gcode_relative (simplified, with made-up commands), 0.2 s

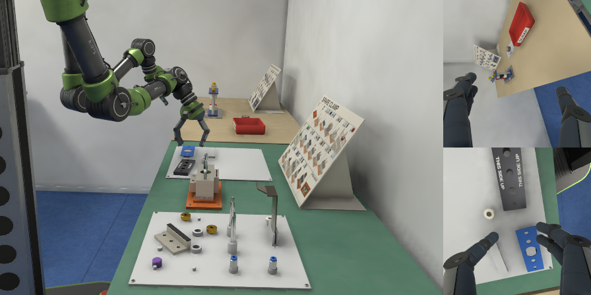R 483 119 876, -3 -2 -100, -91 42 2, 62, tips 0 -40 146, 12 39 147, -12 39 146. L 468 491 1025, 71 50 -50, -41 -28 -87, 126, tips 0 75 145, 12 -74 147, -12 -74 147. Base. Camera 188 -1301 1282, 27 92 -28, 96 -27 4

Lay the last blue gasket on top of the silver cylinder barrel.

T1 G91 G1 X2.5 Y44.0 Z-11.8 A0.4 B-0.3 C4.6 S62.4
